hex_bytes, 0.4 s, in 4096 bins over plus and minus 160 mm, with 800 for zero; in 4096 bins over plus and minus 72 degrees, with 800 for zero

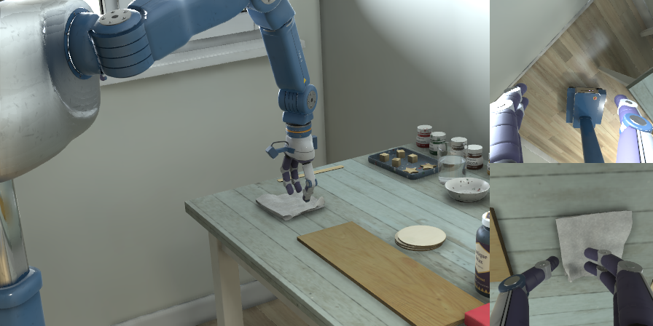R 79 703 1713, -2 100 5, -45 -5 89, 37, tips 0 -27 145, 12 27 146, -12 27 146. L -484 452 2031, 0 100 0, 95 0 -31, 126, tips 0 75 145, 12 -74 147, -12 -74 147. Camera 759, -3 34 94, 100 8 0

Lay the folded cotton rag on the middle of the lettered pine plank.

83276B93A7E67F77F7BFB80080E80A8007EA8088007EE809800800800800800800000800800800800800800800800800
